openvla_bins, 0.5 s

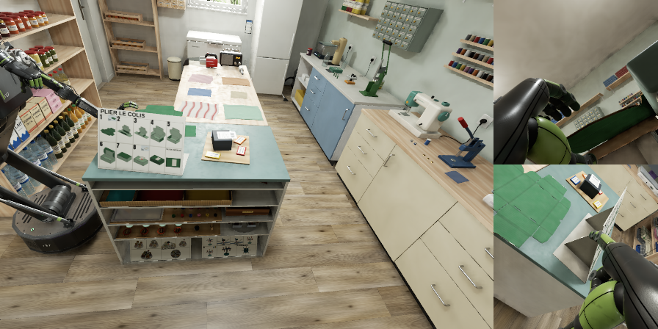R -965 -338 1060, -13 77 63, 98 -1 21, 89, tips 15 -12 123, 26 143 97, 6 40 64, -10 38 59, -21 37 54. L -787 -371 1620, 93 14 34, -32 75 57, 60, tips 15 -9 125, 21 -84 125, 4 -84 125, -12 -85 122, -27 -84 111. Base. Camera 1701, 12 -77 -63

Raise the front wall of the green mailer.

128 128 128 128 128 128 236 128 128 128 128 128 128 128 128 128 128 128 128 128 128 128 134 129 130 128 128 128 160 128 128 128 128 128 128 128 128 128 128 128 128 128 128 128 128 128 128
